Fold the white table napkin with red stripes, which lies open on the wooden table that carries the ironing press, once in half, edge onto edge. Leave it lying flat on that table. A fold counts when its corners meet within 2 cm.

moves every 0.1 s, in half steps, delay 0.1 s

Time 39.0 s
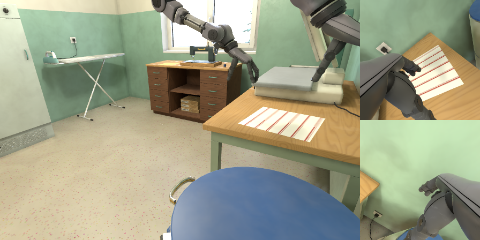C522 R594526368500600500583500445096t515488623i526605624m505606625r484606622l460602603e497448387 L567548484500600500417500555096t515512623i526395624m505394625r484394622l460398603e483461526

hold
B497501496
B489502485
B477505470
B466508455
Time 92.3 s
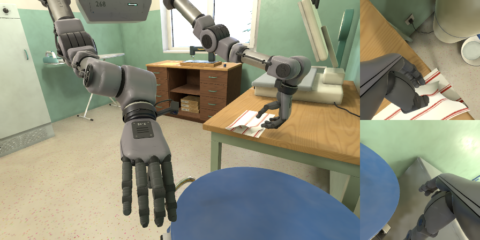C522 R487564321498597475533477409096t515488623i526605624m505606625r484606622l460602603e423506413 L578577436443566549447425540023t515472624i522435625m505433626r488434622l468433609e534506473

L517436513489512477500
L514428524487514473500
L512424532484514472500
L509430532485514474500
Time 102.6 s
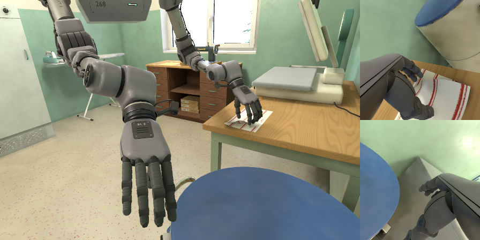C522 R487564321498597475533477409096t515488623i526605624m505606625r484606622l460602603e423506413 L567585457512599502461503592064t515493624i524414626m505414625r486413622l464413609e509524545

hold
L498504501
L500504500
L500506500
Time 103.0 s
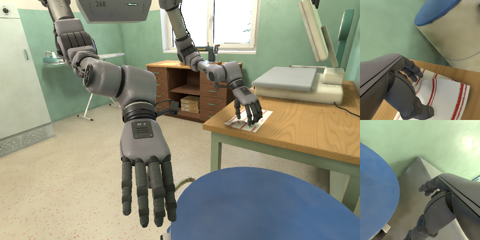C522 R488564321498597475533477409096t515488623i526605624m505606625r484606622l460602603e423506413 L566586457512599502461503592064t515493624i524414626m505414625r486413622l464413609e509524545

L500506500
L500506500
L500504500
L502504499
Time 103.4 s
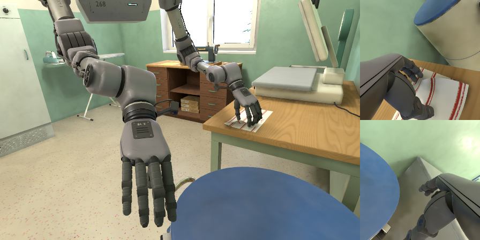C522 R487564321498597475533477409096t515488623i526605624m505606625r484606622l460602603e423506413 L566587457512599502461503592064t515493624i524414626m505414625r486413622l464413609e509524545

L502504499
L500504500
hold
hold
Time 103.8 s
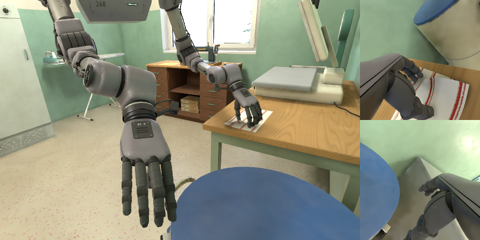C522 R487564321498597475533477409096t515488623i526605624m505606625r484606622l460602603e423506413 L567588456512599502461503592064t515493624i524414626m505414625r486413622l464413609e508524544

hold
Lt500502500i500499500m500498500r500499500l500499500
L502502496t500505500i500495500m500495500r500495500l500498500
L503504494t500508500i501492500m500492500r499492500l499495498
L503506494t500510500i501490500m500490500r499490500l498492497
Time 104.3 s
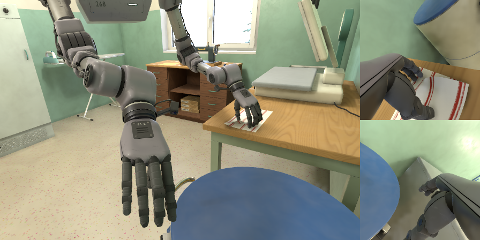C522 R487564321498597475533477409096t515488623i526605624m505606625r484606622l460602603e423506413 L567588456512599502461503592070t515496625i524411626m505411625r485411622l463411609e508524544

L504506495t500512500i501489500m500489500r499489500l498490496
L502508496t500515497i501491499m500489500r499489500l498491496
L501508497t501514496i501494499l498493497
L500506496t501511496
